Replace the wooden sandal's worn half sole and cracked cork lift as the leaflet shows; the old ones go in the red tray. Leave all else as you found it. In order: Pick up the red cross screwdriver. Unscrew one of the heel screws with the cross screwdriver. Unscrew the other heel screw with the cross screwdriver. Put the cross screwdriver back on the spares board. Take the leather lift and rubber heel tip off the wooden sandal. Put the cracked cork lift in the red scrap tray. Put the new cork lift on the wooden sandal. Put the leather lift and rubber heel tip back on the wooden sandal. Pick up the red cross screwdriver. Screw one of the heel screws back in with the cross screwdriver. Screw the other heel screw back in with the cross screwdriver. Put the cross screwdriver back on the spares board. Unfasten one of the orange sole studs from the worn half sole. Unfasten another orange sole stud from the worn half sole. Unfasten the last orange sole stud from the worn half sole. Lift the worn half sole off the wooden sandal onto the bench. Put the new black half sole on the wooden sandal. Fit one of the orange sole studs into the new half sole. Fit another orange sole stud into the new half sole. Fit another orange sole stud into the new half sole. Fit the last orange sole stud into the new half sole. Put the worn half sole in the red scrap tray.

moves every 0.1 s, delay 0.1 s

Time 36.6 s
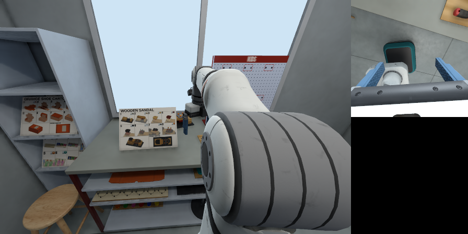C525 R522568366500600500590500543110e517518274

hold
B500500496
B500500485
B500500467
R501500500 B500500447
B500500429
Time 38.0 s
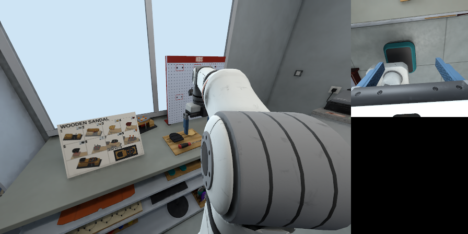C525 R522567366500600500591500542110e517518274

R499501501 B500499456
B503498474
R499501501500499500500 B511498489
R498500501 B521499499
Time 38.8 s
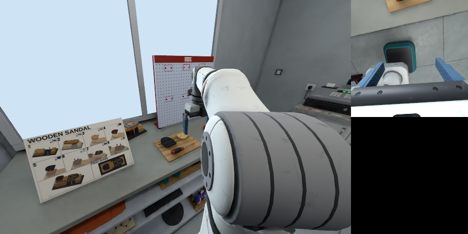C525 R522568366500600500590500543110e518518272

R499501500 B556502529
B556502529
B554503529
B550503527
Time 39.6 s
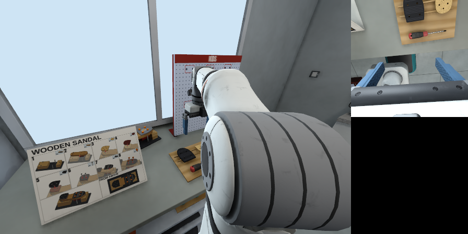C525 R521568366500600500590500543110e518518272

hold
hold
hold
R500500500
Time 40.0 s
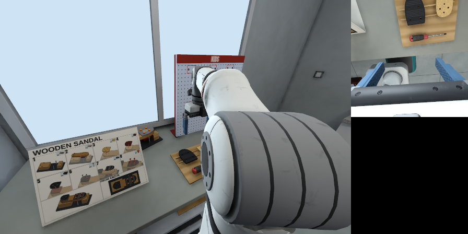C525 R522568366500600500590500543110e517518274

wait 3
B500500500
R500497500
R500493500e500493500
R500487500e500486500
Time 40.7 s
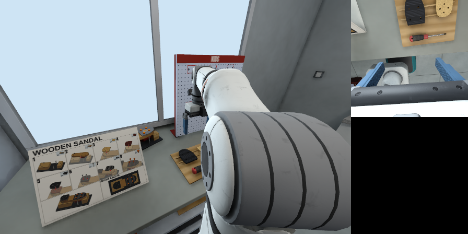C525 R522567366500600500590500543110e517518274

R500483500e500480500
R500479500e500479500
R500475500e500478500
R500472500e500478501
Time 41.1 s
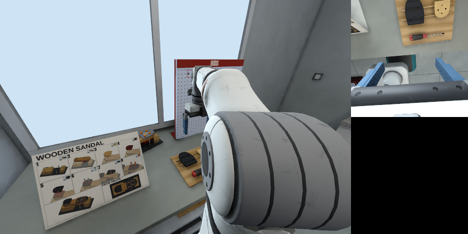C525 R522567366500600500590500543110e517519274

R500474500e500478501
R500477500e500478500
R500479500e500478500
R500478500e500478500
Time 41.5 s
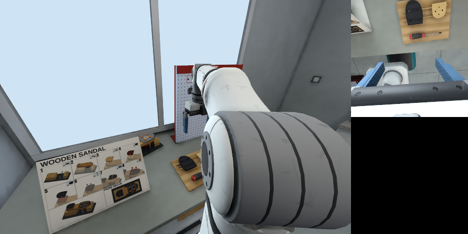C525 R522566366500600500590500543110e517519274

R500478500e500478500
R500478500e500478500
R500479500e500478500
R500477500e500478500
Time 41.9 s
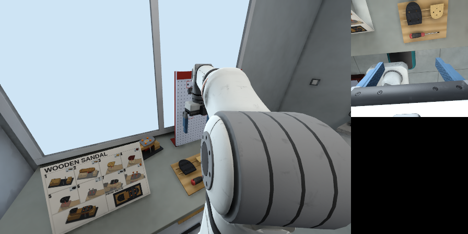C525 R522566366500600500590500543110e517519274

R500478500e500478500
R500479500e500478500
R500478500e500478500
R500478500e500478500
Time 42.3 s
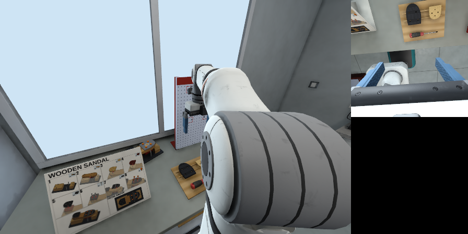C525 R522566366500600500590500543110e517519274

R500478500e500478500
R500478500e500478500
R500477500e500478500
R500478500e500478500
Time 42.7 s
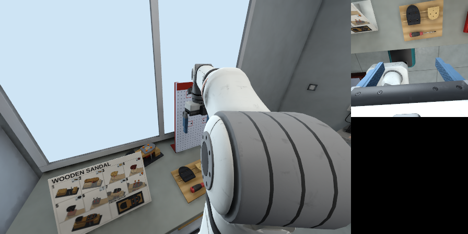C525 R522566366500600500590500543110e517519274

R500478500e500478500
R500478500e500478500
R500478500e500478500
R500479500e500478500
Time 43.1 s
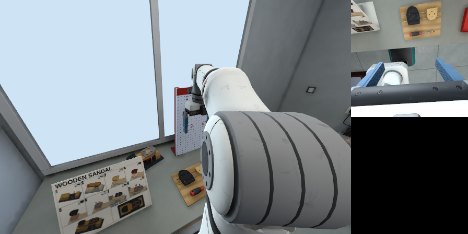C525 R522566366500600500590500543110e517519274

R500479500e500478500
R500481500e500478500
R500485500e500479499
R500491500e500486499
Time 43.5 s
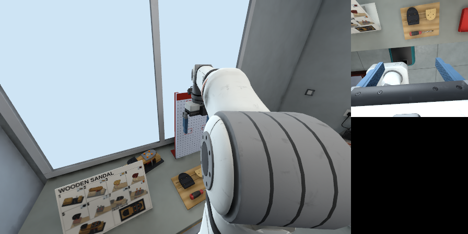C525 R522567366500600500590500543110e517519274

R500496500e500494500
hold
hold
R494506504500498500500
R487514509500496500500
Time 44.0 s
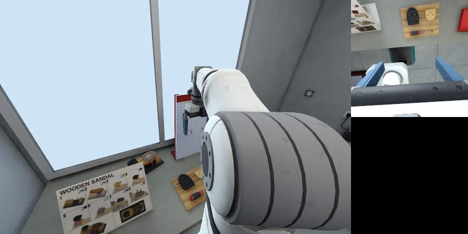C525 R521568366500600500590500543110e517518274

R476527518500491500500
R467536524500487500500
R461543528500483500500
R459544529500480500500
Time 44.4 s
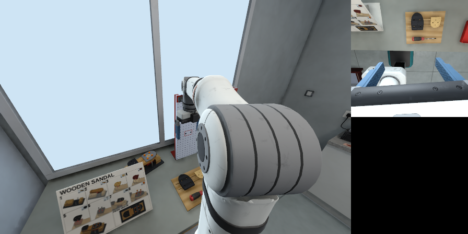C525 R511580373500600499584500555110e517518280

R458546529500477501500
R458546530501475501500
R458546530501474501500
R458546530501473500500
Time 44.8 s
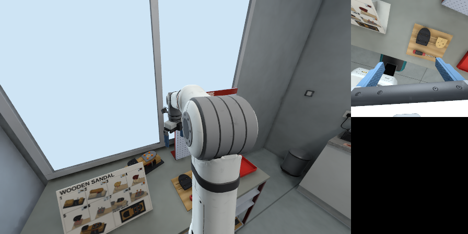C525 R494598385500600499562500579110e514520294

R457546530501472500500
R457547530500471501500
R458546530500470501500
R458546530501470501500
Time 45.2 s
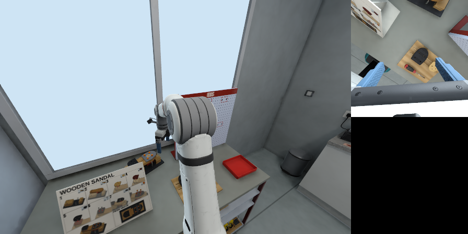C525 R477617397500600499527501596110e506526312

R458546530501470500500
R458546530501470500500
R458547531501471501500
R458547531501472501500
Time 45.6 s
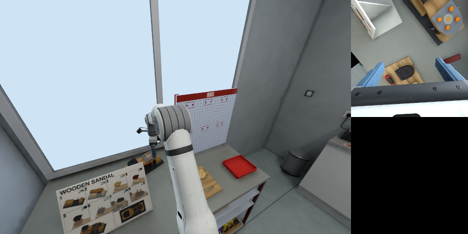C525 R460636409501600499486501599110e495537329

R458546530501474501500
R458546530500475500500
R458546530500477500500
R459546530501479501500
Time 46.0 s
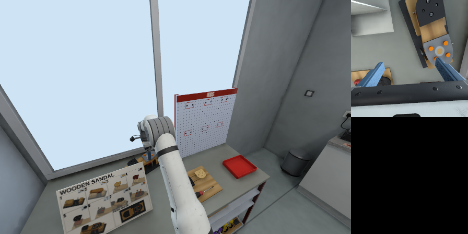C525 R443654420501600499452501588110e483554344

R463542527501483501500
R468535523501487501500
R476525518501492501500
R485516512501495501500
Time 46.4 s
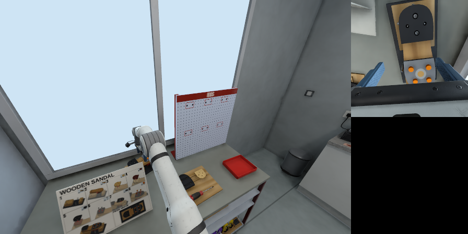C525 R429671430500600499434501575110e472576354

R493507506
hold
hold
R501499500500500500500
hold
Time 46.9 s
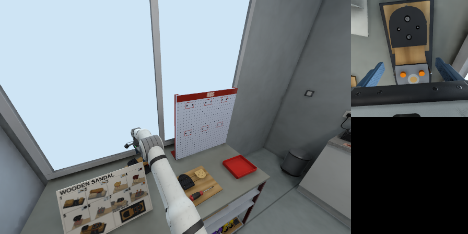C525 R426674432500600500432500573110e470584356

hold
R500509501
R499518501
R499528502
R499529502
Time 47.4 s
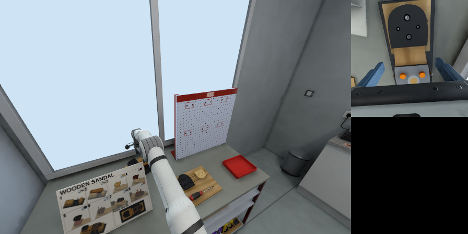C525 R426677433500600500432500573110e469586357

R500526502
R500518501
R500509500
hold
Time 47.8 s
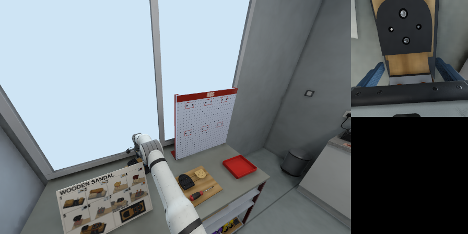C525 R426687433500600500432500573110e469593359

hold
R500500500500500500460
R500500500500500500460
R500500500500500500460
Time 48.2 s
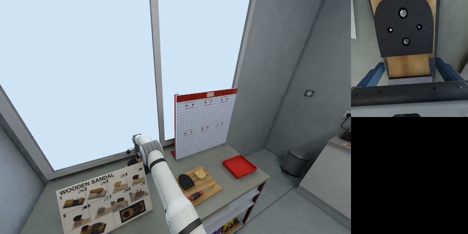C525 R426688433500600500432500573105e468593359

R500499500500500500460
R500499500500500500460
R500499500500500500460
R500499500500500500490
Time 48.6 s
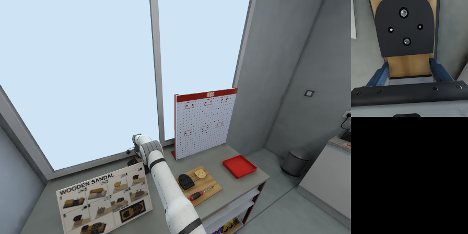C525 R426688433500600500432500573083e468594359

R500499500500500500490
R500499500500500500490
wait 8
R502499496500502500500
R504500493500504500500
R505501490500507500500
R506501488500508500500
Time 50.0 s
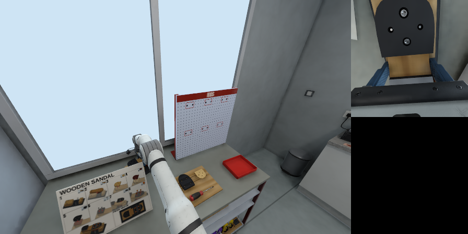C525 R426688432500600500434500575083e469592358

R508501485499510499500
R511502481498512499500
R513502478497512498500
R514503478496512498500
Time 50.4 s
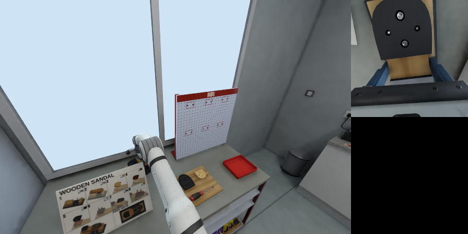C525 R427688430498600503440496580083e470586356

R511503481496511498500
R508502485497509499500
R505501489
R504500492497504499500
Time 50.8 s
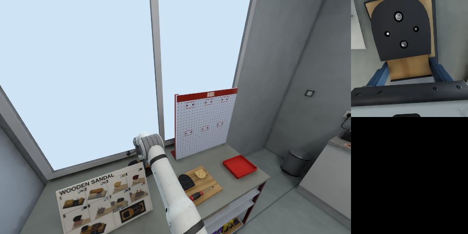C525 R430688426499600502448497585083e471582355

R504499493
hold
hold
R501498498500500500500
hold
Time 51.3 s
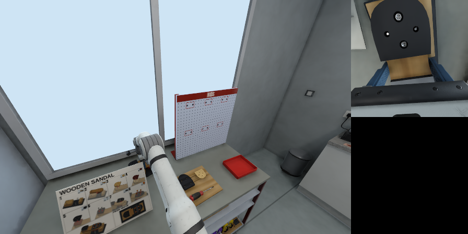C525 R430688427499600502448498585083e471582355

hold
hold
R500499499500500500500
hold
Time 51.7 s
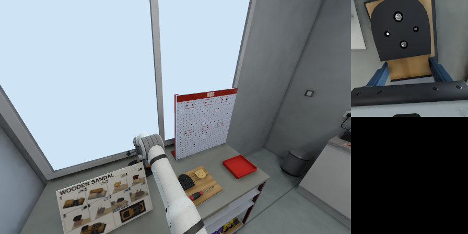C525 R430688427499600502448498585083e470582355

hold
hold
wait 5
R500499500500500500521
hold
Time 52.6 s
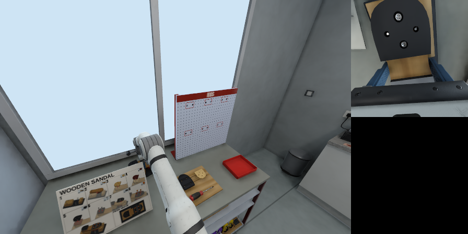C525 R429688427499600502448497585083e470582356

hold
hold
hold
hold
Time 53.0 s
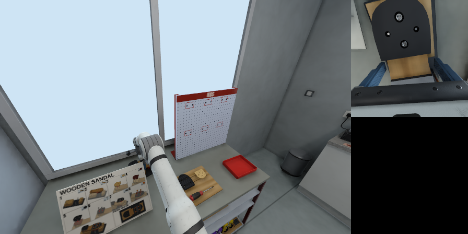C525 R429688427499600502448497585104e470583356

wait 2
R502491496498503499500
R503481494497504499500
R502472495
R503470497500500500460
R515473495501500498460
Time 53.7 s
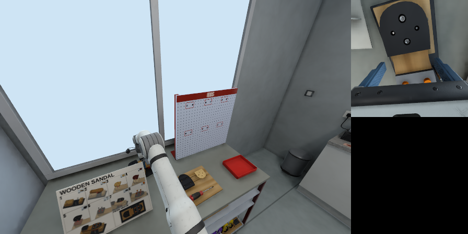C525 R430682426500600500451500587104e471579355

R530479491502500496460
R547490485502501495461
R557501479503501494500
R562508474503501492500
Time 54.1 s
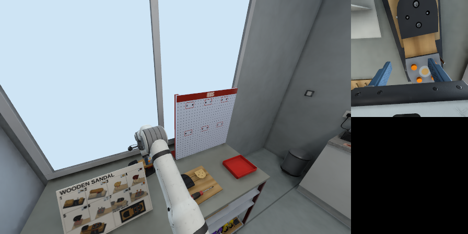C525 R441673423504600503451500587073e476567351

R561508471504501491500
R559508469504502491500
R559508467504502491500
R558509465504501490500
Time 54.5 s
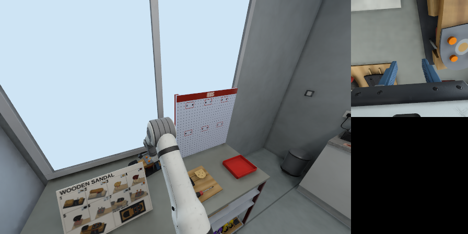C525 R465676412515599508453500588052e485555345

R557508464504501490500
R555508462504502490500
R555507461504502490500
R554507460503502490500
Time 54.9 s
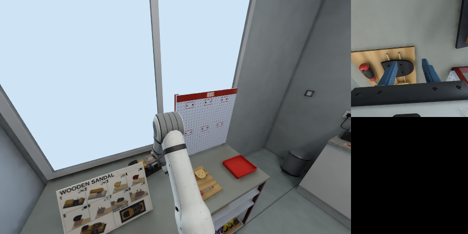C525 R488680397527595513454501589052e491547341

R553507459503501491500
R552507459503501491500
R550506458503501492500
R544505462502501494500
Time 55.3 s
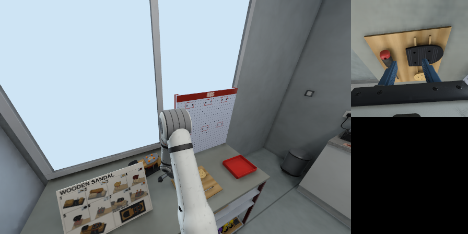C525 R510683381539591517456502590052e497543338

R537504467502501495500
R527503476
R517502485
R508501493500500499500
